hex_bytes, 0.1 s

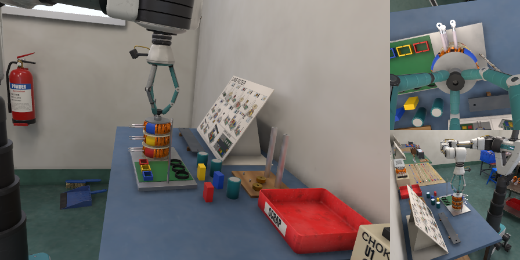R -102 204 927, 0 100 0, 42 0 91, 21, tips 0 -16 198, 15 9 199, -16 9 199. Base. Camera 373, 2 27 96, 100 -9 0

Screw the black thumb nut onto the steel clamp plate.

7FC7FF80A800800800F66800800800800800800800800800800800800
